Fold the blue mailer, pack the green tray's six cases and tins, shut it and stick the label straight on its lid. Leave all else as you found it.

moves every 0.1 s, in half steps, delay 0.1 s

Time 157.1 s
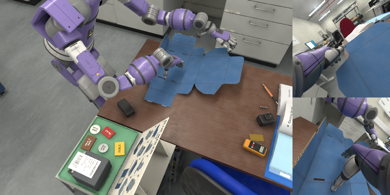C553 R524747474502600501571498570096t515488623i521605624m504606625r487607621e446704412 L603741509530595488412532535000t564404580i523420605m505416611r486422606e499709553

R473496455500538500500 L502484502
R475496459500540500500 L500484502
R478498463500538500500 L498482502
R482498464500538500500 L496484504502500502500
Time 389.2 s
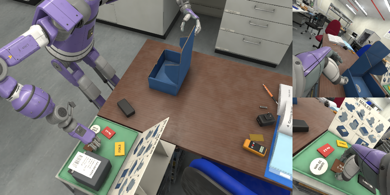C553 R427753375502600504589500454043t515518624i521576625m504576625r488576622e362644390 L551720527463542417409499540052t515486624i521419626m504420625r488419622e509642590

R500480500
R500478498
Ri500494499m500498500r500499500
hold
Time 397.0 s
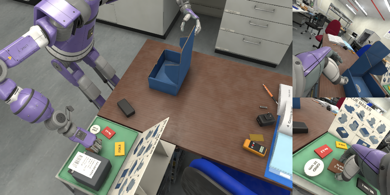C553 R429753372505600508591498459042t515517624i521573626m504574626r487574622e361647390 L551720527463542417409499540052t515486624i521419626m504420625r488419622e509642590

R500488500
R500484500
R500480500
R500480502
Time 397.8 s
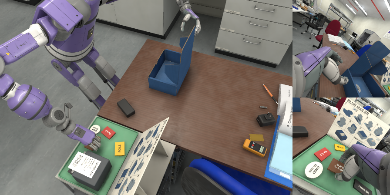C553 R429748372505600508591499459042t515517624i521573626m504574626r487574622e361642391 L551720527463542417409499540052t515486624i521419626m504420625r488419622e509642590

R524490521
R547482542500502500500
R560478555
R560476555500500502500
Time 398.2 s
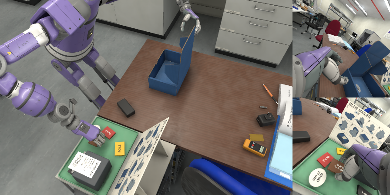C553 R435745378505600508591499458042t515517624i521573626m504574626r487574622e364640389 L551720527463542417408499540052t515486624i521419626m504420625r488419622e509642590

R560478555
R560480555502498502500
R564482556502494502500
R566482554502490504500
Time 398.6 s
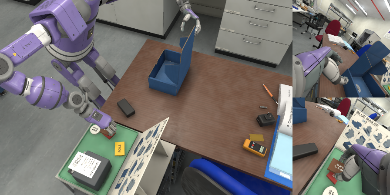C553 R448741389503600508591500459042t515517624i521573626m504574626r487574622e371640385 L551720527463542417409499540052t515486624i521419626m504420625r488419622e509642590

R566482554502488504500
R568482552502488502500
R564484552502488502500
R564484554502488504500
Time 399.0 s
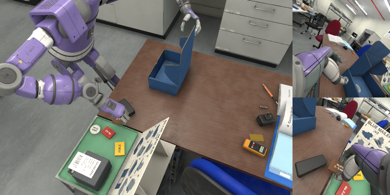C553 R463737402500600510595503468042t515517624i521573626m504574626r487574622e377654381 L551720527463542417409499540052t515486624i521419626m504420625r488419622e509642590

R563484560502486504500m500496499r501497499
R565482566502488502500
R556486571502492502500
R546490572e561580509
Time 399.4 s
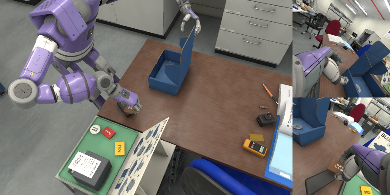C553 R475734413496599511597506475041t515517624i521573626m504574626r488573621e384668381 L551720527463542417409499540052t515486624i521419626m504420625r488419622e509642590

R542492571500498500500
R542490571
R542492571
R540492571
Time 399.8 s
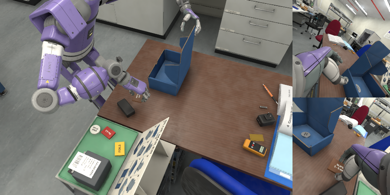C553 R484732430496599511597507476041t515517624i521573626m504574626r488573621e401688385 L551720527463542417408499540052t515486624i521419626m504420625r488419622e509642590

R542492573r500499500
R542492573e586550538
R539494575
R537494575500502500500
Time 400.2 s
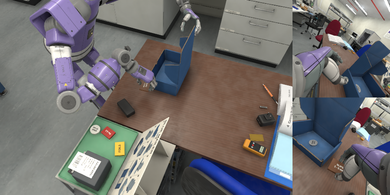C553 R493731445496599511597507476041t515517624i521573626m504574626r488573622e419699393 L551720527463542417409499540052t515486624i521419626m504420625r488419622e509642590

R535498579500504498500
R535500579498506498500
R535500577498508498500e571526567
R540500571496512498500
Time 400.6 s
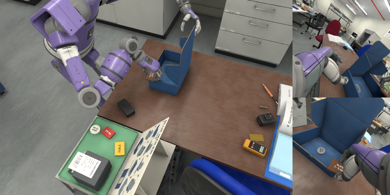C553 R500731459497599510596506473041t515517624i521573626m504574626r488573622e430706403 L551720527463542417408499540052t515486624i521419626m504420625r488419622e509642590

R555508547493518495500
R564522524491524495500t500510499i500494499m500496499r499499500
R556546507495518493500t500506499i500496499m500496499r499499500
R538566498499506492500t500495502i500504501m500500501r499498500e491510509
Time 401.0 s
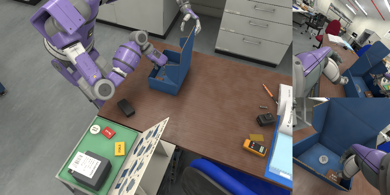C553 R512735468501600505591501459022t515530623i521565624m504569624r487572621e444709418 L551720527463542417408499540052t515486624i521419626m504420625r488419622e509642590

R523580491503500492500
R514582488505500493500m500502501r500499500
R507564491
R503538494502500498500
